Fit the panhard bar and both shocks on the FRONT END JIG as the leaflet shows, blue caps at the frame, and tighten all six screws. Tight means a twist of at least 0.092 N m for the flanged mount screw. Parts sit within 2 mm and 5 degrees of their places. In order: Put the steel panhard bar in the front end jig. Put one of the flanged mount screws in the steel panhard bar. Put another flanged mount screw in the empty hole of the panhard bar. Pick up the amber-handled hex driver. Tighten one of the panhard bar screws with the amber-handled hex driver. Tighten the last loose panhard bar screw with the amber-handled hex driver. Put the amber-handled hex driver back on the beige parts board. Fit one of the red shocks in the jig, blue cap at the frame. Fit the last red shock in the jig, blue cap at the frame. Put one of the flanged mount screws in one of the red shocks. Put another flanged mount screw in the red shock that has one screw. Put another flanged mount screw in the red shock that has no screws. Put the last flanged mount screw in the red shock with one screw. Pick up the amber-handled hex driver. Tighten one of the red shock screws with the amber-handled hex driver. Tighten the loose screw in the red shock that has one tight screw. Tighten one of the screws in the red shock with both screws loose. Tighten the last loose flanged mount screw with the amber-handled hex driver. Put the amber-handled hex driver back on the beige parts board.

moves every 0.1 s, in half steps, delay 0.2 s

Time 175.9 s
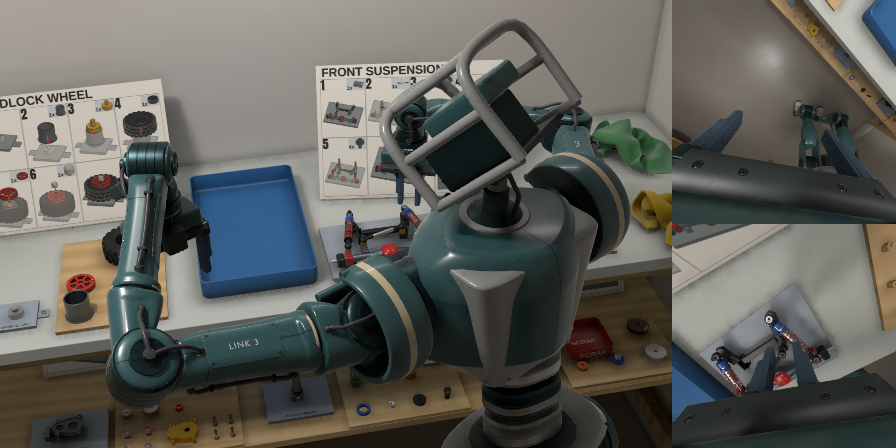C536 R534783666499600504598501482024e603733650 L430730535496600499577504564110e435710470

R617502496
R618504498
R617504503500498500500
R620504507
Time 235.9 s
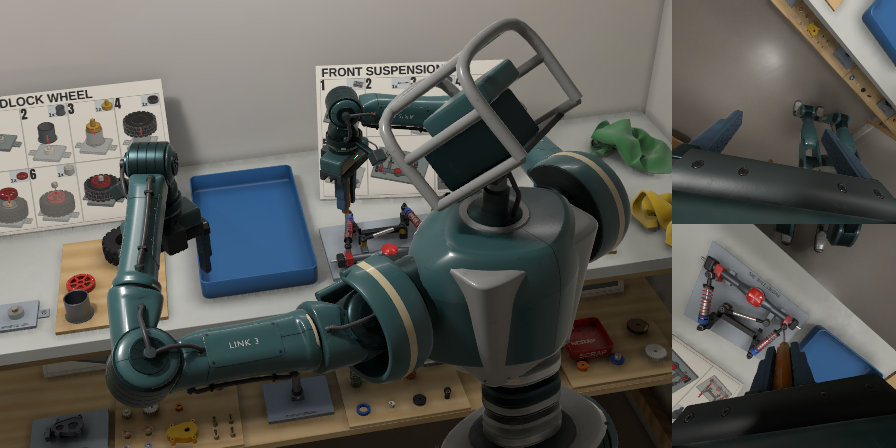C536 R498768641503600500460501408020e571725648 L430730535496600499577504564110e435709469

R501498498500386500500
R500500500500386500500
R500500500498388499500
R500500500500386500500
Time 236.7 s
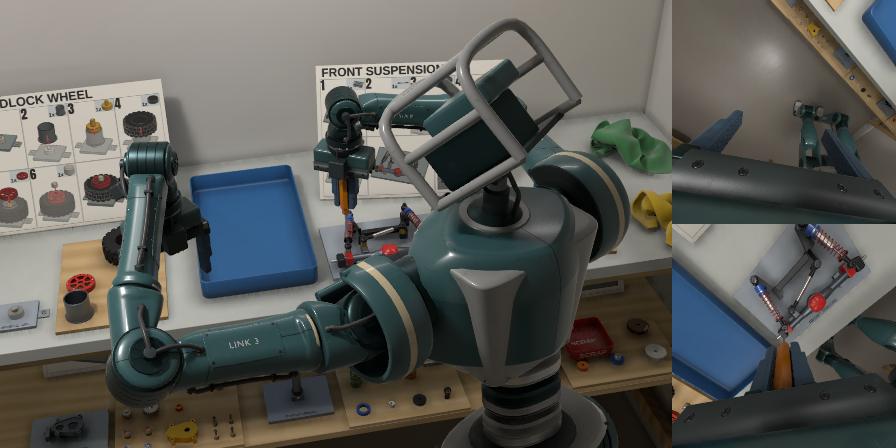C536 R498768643500600503594502465020e571724648 L430730535496600499577504564110e435709469

R503500499500386500500
R502500501500386500500
R500500500500386500500
R500500500501394498500
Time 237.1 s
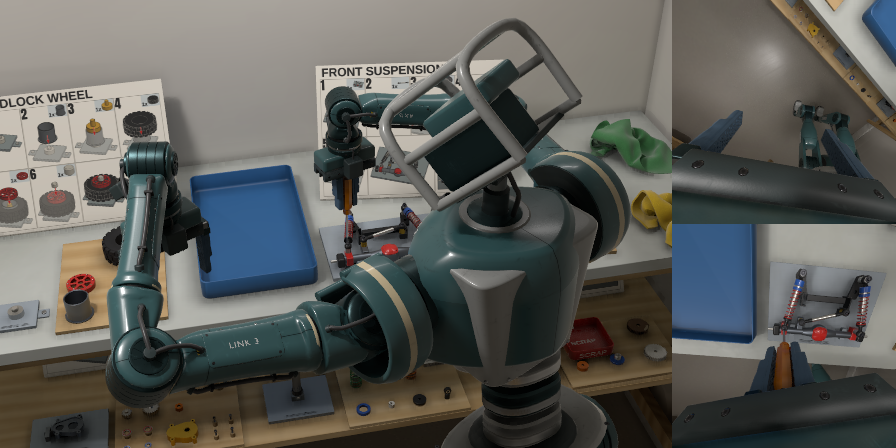C536 R497768644497600502582501558020e571724648 L430730535496600499577504564110e435709469

R500500500501434498500
R500500500500476500500
hold
hold
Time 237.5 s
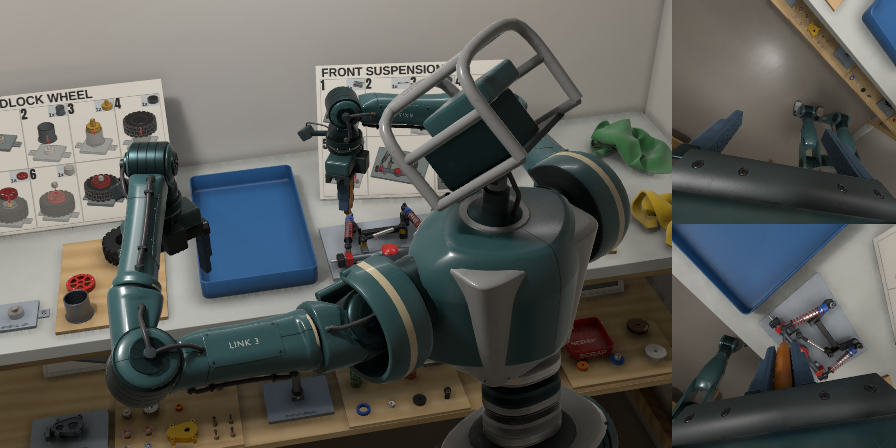C536 R496768643497600500524500597020e571723648 L430730535496600499577504564110e435709469

hold
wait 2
R500504500
R501510498498508499500
R503508499498548499500
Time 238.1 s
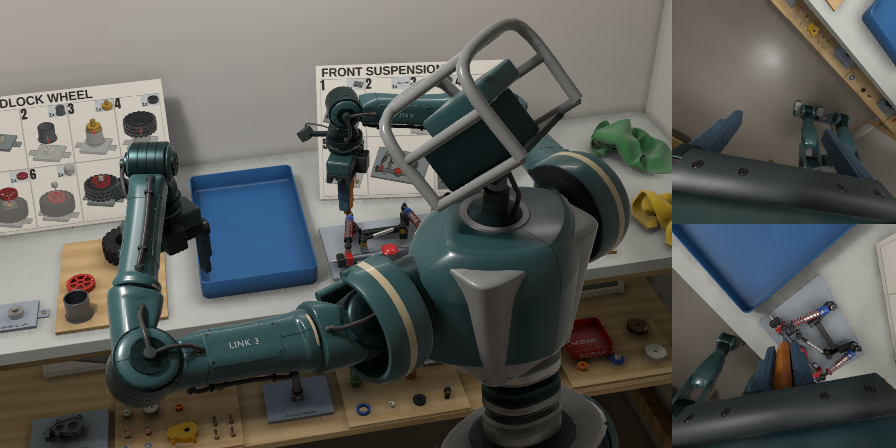C536 R496768643497600500522501597020e571723648 L430730535496600499577504564110e435709469

R500504500500590500500
R500502500500608500500
R500502500500612500500
R500502500500616500500
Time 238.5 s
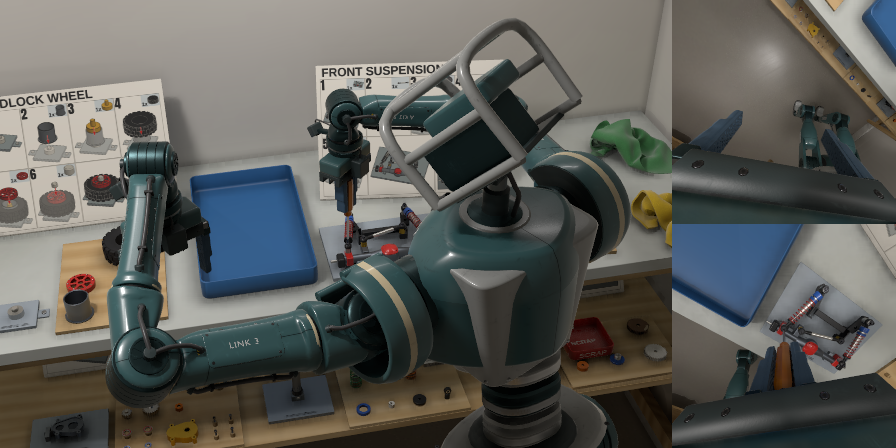C536 R497769644497600502563501578020e572724648 L430730535496600499577504564110e435709469

R500504500500616500500
R500504500500614500500
R500504500500614500500
R499504502500614500500
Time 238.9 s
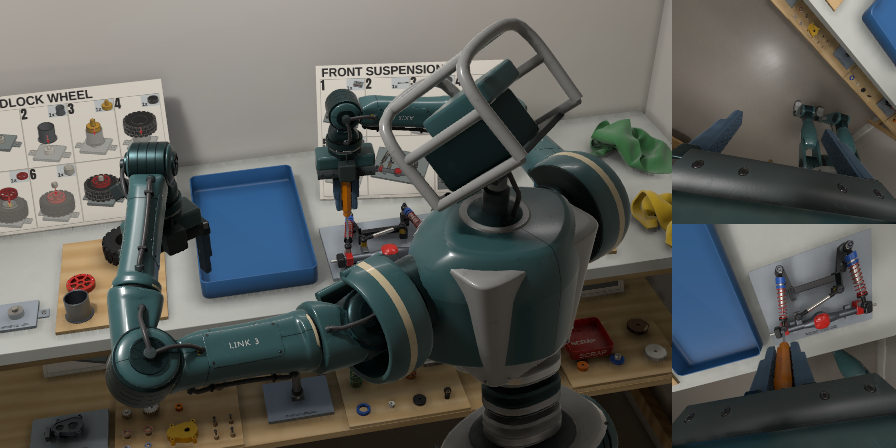C536 R498769644499600503600501502020e571725648 L430730534496600499577504564110e435709469

R499504502500614500500
R499502502500614500500
R499502502500614500500
R499502502500614500500
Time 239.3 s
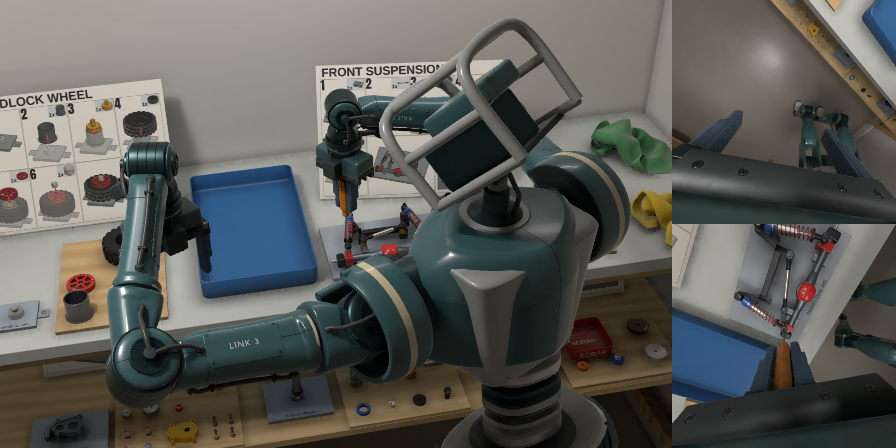C536 R499769643502600503574501433020e571725648 L430730534496600499577504564110e435709469

R500502500502614501500e502496501
R500502500502614501500
R499502502502614501500
R499502502500614500500
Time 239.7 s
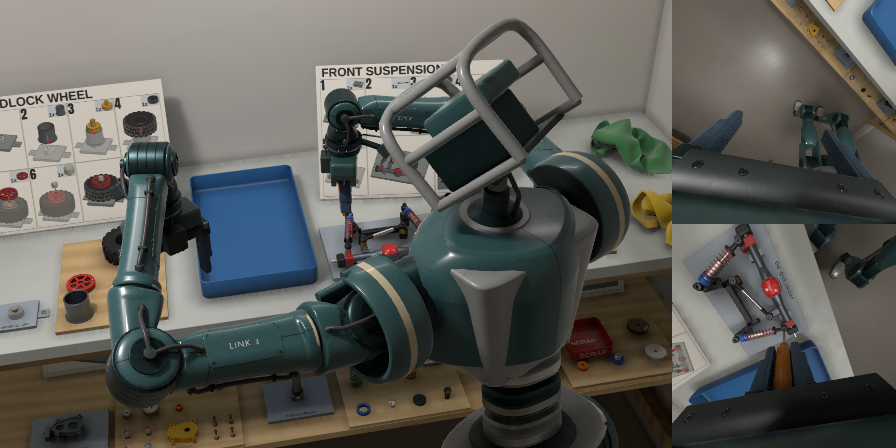C536 R499769641503600500486501401020e571726648 L430730534496600499577504564110e435709469

R499502502500614500500
R500502500502614501500
R500502500502614501500
R502502501500614500500
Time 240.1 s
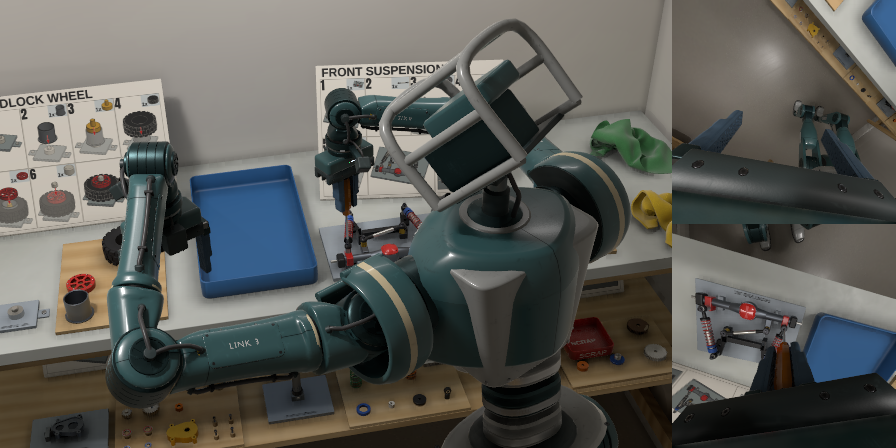C536 R497769640503600498416501446020e571726648 L430730535496600499577504564110e435709469

R501502503500614500500
R500502500500614500500
R500502500501614498500
R500502500501614498500
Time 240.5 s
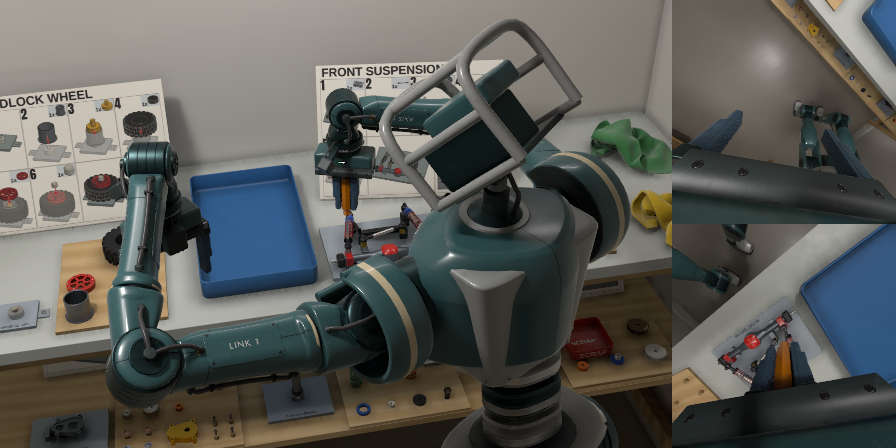C536 R496769641500600497402501519020e571727648 L430730535496600499577504564110e435709469

R502502501500606500500
R500496500500566500500
R500490500500516500500
R499490502500458500500
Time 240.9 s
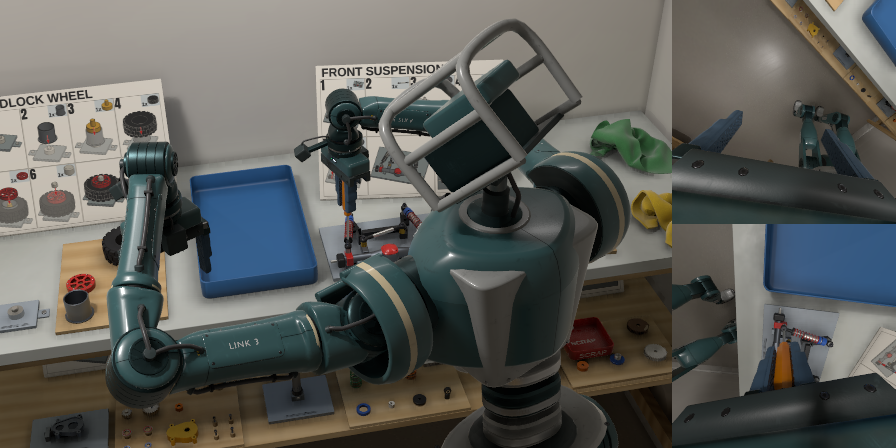C536 R495769642498600498454501589020e571728648 L430730535496600499577504564110e435709469

R500490500500412500500
R500496500500394500500
R499500502500392500500
R499500502500392500500
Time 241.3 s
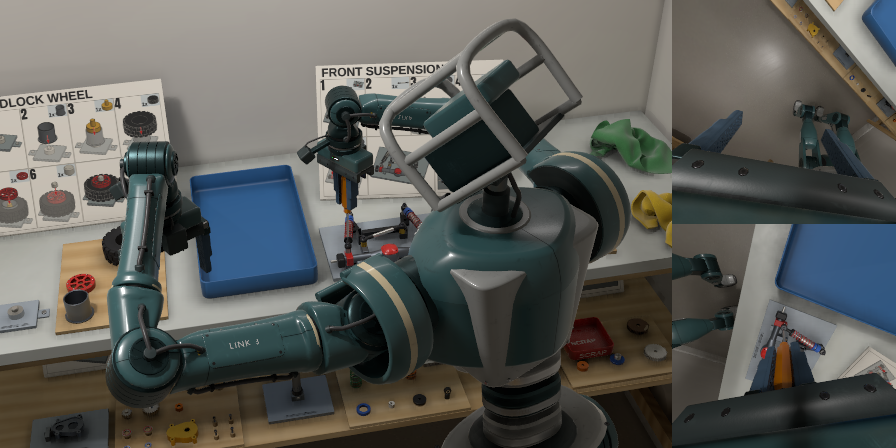C536 R495768641499600497423501563020e571727648 L430730534496600499577504564110e435709469

R500500500502392501500
R500500500500392500500
R500500500500392500500
R500500500500390500500
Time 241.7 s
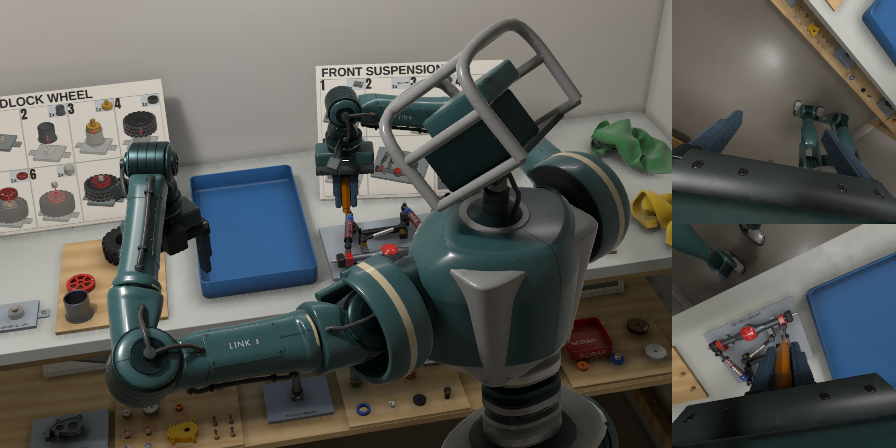C536 R496768641501600498401501487020e571726648 L430730535496600499577504564110e435709469

R500500500500392500500
R500500500500392500500
R498500499500398500500
R500498500500436500500
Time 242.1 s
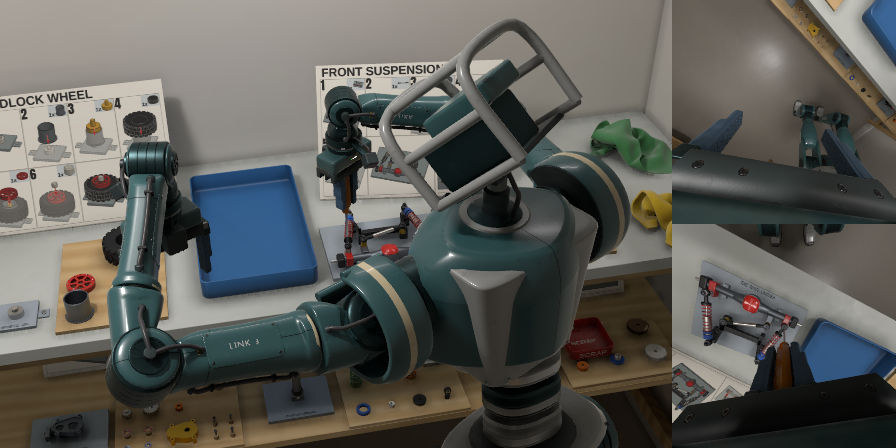C536 R498768641503600499442501418020e571725648 L430730535496600499577504564110e435709469

R500498500
hold
hold
hold
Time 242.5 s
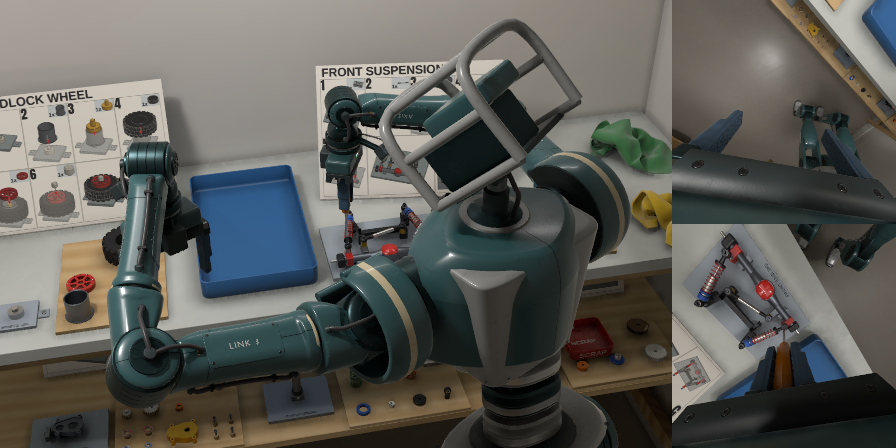C536 R498768641503600501477501403020e571725648 L430730535496600499577504564110e435709469

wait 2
R501502498
R502504497
R501508498
R500510500500506500500
R500508500500540500500
R500504500500576500500
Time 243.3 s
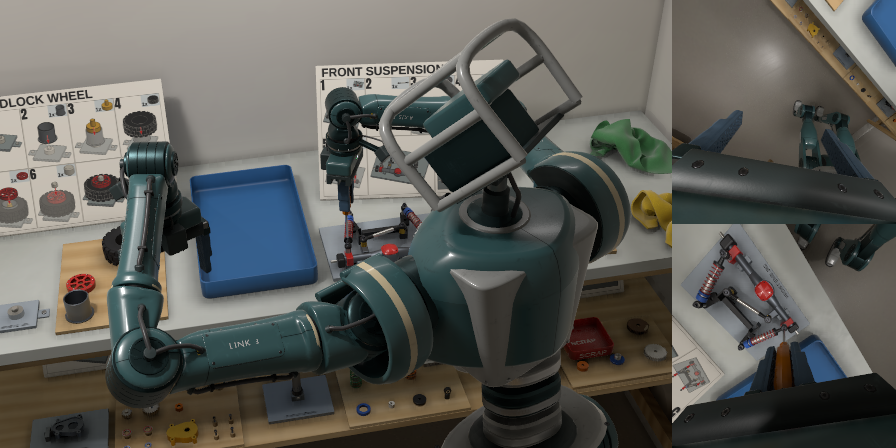C536 R499769641503600501477501403020e571726648 L430730535496600499577504564110e435709469

R500504500500592500500
R500504500500596500500
R502504501500596500500
R502506501498598499500
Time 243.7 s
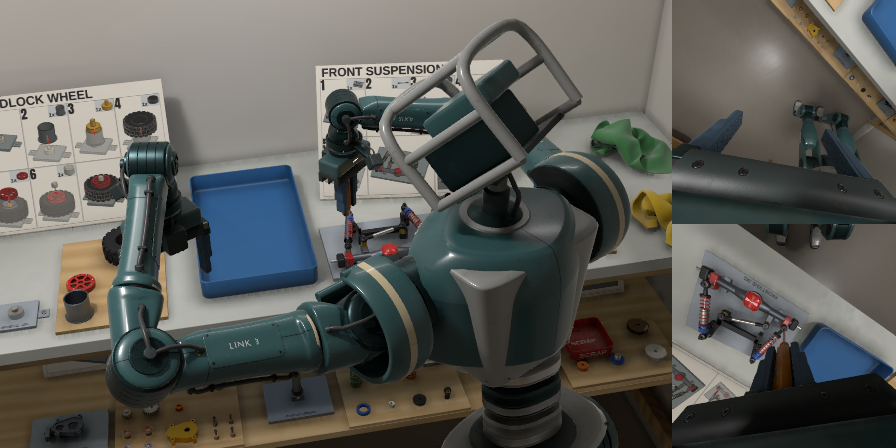C536 R498769640503600499436501424020e571726648 L430730535496600499577504564110e435709469

R502506501498598499500
R502506501500592500500
R502506501500560500500
hold
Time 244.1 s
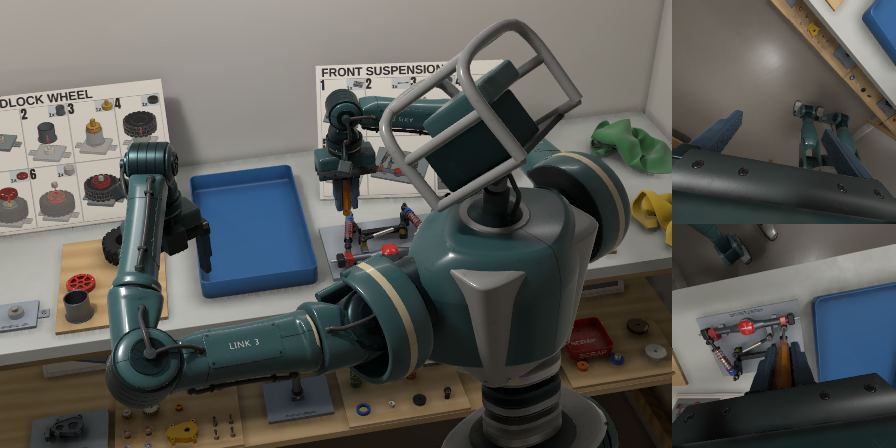C536 R496769640502600497401501484020e571727648 L430730534496600499577504564110e435709469

hold
hold
hold
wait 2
R503504502498486499500
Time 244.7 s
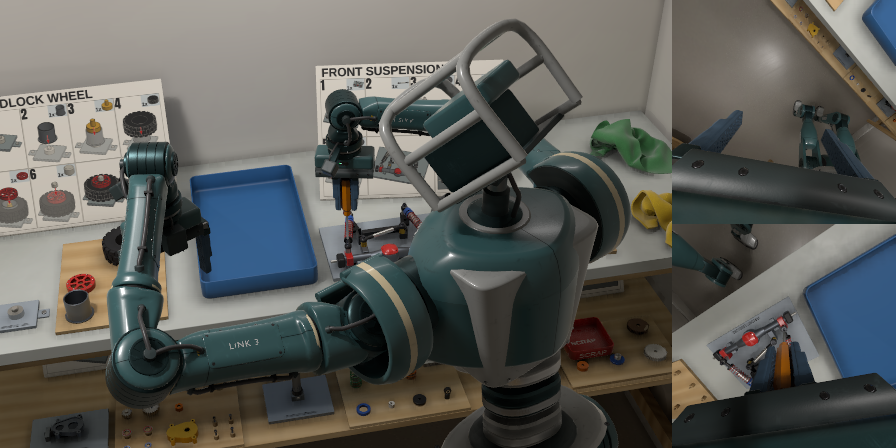C536 R496769640501600498400501509020e571727648 L430730534496600499577504564110e435709469

R502502501498472499500
R502494501498478499500
R502484501500488500500
R501474505500478500500
